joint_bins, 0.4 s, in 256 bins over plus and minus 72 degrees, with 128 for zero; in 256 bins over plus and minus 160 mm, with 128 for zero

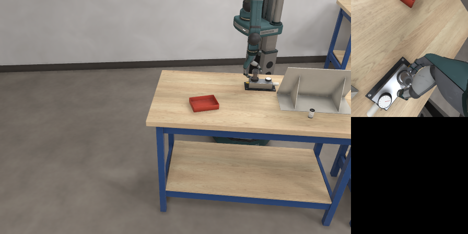R joints -62 47 97 36 88, 273 478 959, -55 26 -80, 72 -35 -60, 60, tips 16 9 124, 21 83 125, 4 85 125. Torso joints 775. Base. Camera 1419 2080 1960, -28 -77 -58, -94 35 -1

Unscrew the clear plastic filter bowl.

127 134 114 136 47 119 128 129 128 128 126 128 129 126 128 128 128 128 128
